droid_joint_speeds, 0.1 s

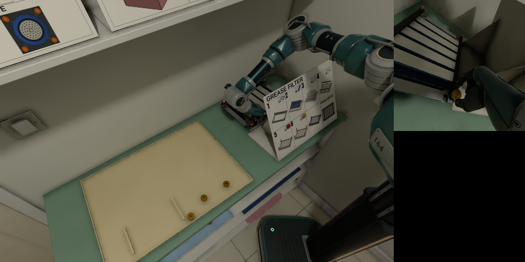R joints 66 73 -103 101 -99 93 10, 304 -412 911, 0 0 -100, -93 -37 0, 8, tips 5 31 125, 23 62 125, 6 45 70, -10 41 62, -21 41 56. Torso joints 842. Base. Camera 479 274 1649, 8 -65 -76, -100 -5 -7

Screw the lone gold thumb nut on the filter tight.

[0.00, 0.00, 0.00, 0.00, 0.00, 0.00, 0.00, 1.00, 0.012, -0.002, 0.000, -0.012, 0.002, 0.000, 0.000, 0.000, 0.000, 0.000, 0.000, 0.000, 0.000, 0.000, 0.000, 0.000, 0.000, 0.000, 0.00]
